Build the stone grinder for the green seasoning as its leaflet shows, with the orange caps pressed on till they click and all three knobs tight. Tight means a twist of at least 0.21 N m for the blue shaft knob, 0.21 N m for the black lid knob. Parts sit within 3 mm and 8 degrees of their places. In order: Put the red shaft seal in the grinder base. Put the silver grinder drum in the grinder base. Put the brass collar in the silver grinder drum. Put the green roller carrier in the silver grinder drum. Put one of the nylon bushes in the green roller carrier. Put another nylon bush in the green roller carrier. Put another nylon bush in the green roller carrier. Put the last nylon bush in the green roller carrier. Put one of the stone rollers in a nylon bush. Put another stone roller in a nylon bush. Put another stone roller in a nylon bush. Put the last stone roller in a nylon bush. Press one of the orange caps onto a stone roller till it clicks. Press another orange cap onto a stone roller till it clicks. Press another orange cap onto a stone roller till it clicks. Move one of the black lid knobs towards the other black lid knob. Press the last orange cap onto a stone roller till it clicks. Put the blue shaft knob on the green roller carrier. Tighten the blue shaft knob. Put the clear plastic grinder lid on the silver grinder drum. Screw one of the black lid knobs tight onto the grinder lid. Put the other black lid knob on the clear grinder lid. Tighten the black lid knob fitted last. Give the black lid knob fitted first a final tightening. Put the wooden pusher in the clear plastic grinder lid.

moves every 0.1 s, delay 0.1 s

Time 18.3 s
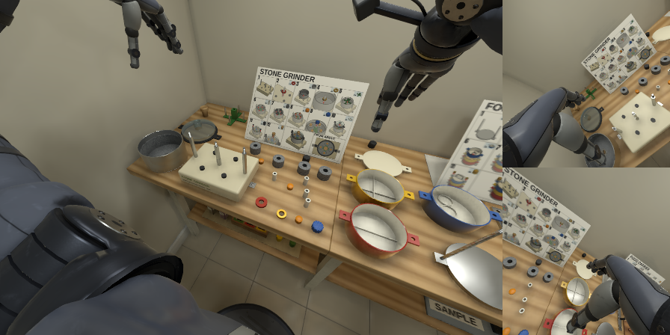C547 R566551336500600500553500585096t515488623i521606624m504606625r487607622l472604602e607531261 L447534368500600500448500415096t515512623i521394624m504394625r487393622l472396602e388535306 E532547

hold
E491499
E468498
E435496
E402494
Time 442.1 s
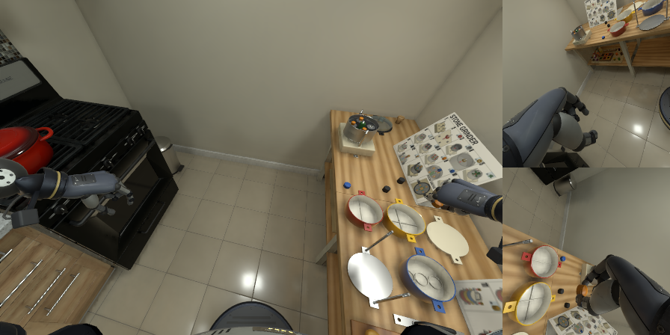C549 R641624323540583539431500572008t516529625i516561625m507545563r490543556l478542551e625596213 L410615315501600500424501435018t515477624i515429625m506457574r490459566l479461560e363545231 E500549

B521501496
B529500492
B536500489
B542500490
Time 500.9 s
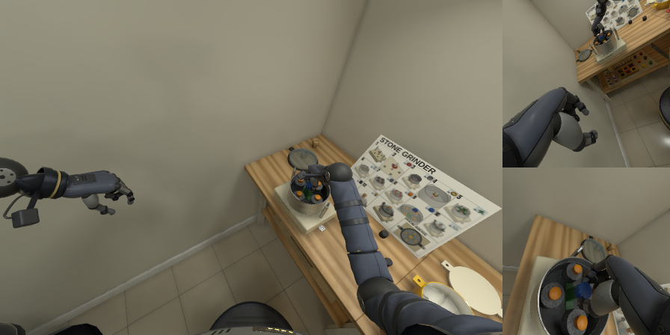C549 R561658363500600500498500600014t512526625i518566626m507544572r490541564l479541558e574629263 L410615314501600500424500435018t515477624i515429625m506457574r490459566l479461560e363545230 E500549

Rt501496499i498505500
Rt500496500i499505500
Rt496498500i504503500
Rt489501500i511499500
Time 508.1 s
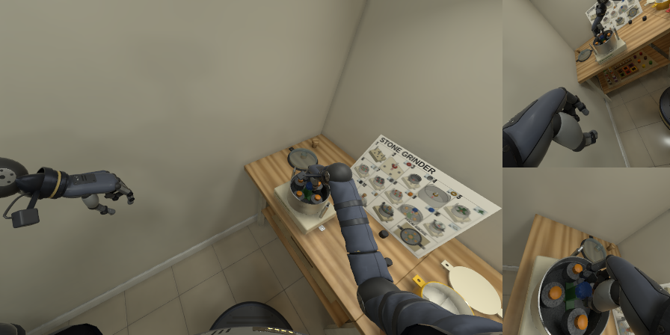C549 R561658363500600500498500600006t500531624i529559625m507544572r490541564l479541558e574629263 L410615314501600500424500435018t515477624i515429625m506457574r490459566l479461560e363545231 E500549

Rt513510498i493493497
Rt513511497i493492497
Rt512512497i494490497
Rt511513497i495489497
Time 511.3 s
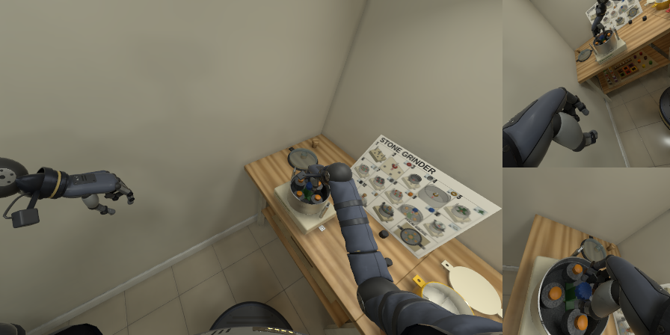C549 R561658363500600500498500600018t504523624i526569626m507544572r490541564l479541558e574629263 L410615314501600500424500435018t515477624i515429625m506457574r490459566l479461560e363545231 E500549

Rt503511500i498490499
Rt509513499i493488497
Rt512509500i493490497
Ri495493498
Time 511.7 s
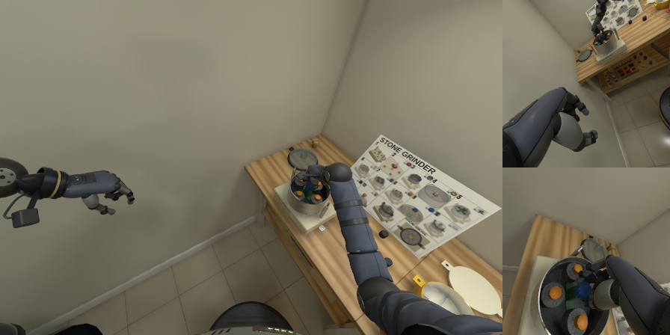C549 R561658363500600500498500600005t499532625i530559625m507544572r490541564l479541558e574629264 L410615315501600500424500435018t515477624i515429625m506457574r490459566l479461560e363545231 E500549

Rt512508499i495493497
Rt512508498i494493497
Rt512509498i493493497
Rt513510497i493492496
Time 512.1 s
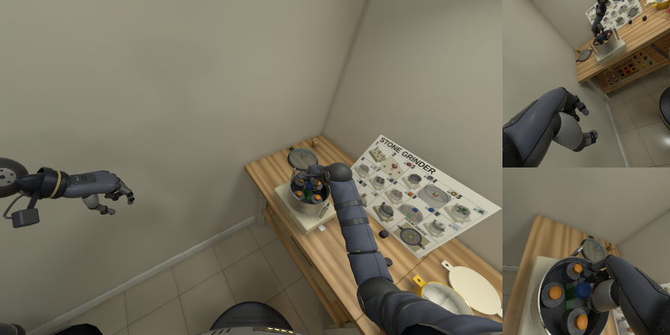C549 R561658363500600500498500600008t502530625i528561625m507544572r490541564l479541558e574629263 L410615315501600500424500435018t515477624i515429625m506457574r490459566l479461560e363545231 E500549

R500500500t513511497i493491497
Rt512512497i494490497
Rt510513497i495490497
Rt504500500i495502500
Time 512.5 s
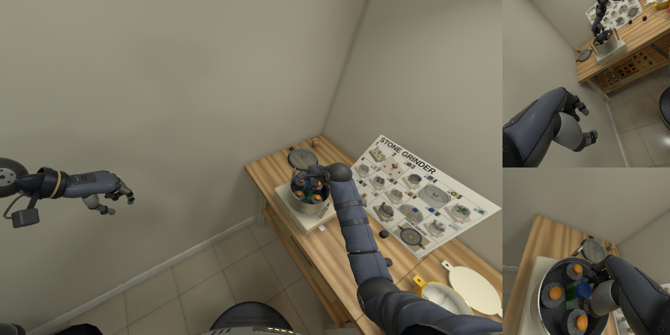C549 R561658364500600500498500600014t511526625i519566626m507544572r490541564l479541558e574629263 L410615314501600500424500435018t515477624i515429625m506457574r490459566l479461560e363545231 E500549

Rt502498499i498504500
Rt501496499i499505500
Rt499497500i502504500
Rt492499500i508501500
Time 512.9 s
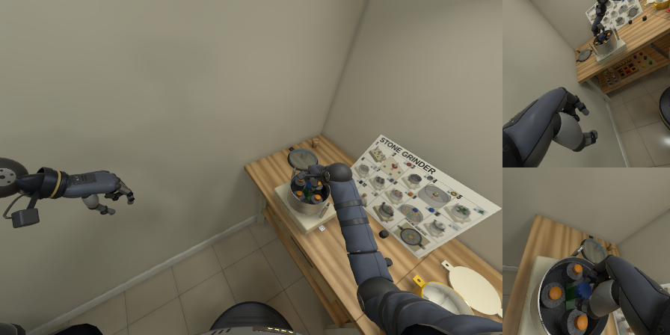C549 R561658363500600500498500600019t515523624i515570626m507544572r490541564l479541558e574629263 L410615315501600500424500435018t515477624i515429625m506457574r490459566l479461560e363545231 E500549

Rt485504500i514496500
Rt484508500i516493500
Rt490509500i510492500
Rt499510500i501491499
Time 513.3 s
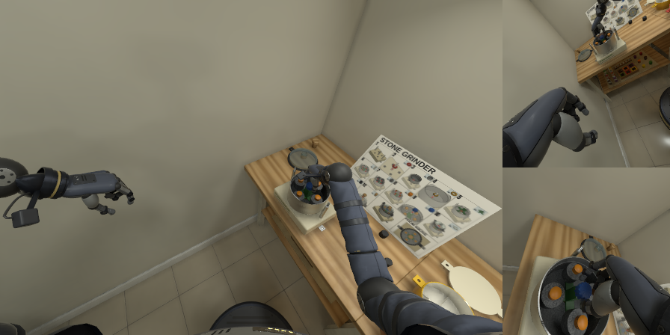C549 R561658363500600500498500600016t501525625i529568626m507544572r490541564l479541558e574629263 L410615314501600500424500435018t515477624i515429625m506457574r490459566l479461560e363545231 E500549

Rt507512499i494488497
Rt510513498i492487496
Rt511508500i495492498
Rt511508499i495492497
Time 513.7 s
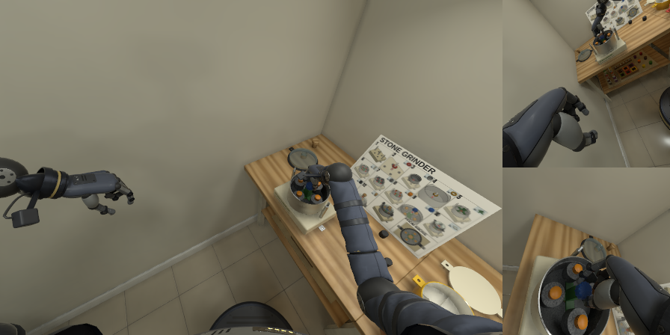C549 R561658363500600500498500600005t499532625i530559625m507544572r490541564l479541558e574629264 L410615315501600500424500435018t515477624i515429625m506457574r490459566l479461560e363545231 E500549

Rt512508499i494493497
Rt512509498i493493497
R500500500t513509498i493493497
Rt513510497i493492497
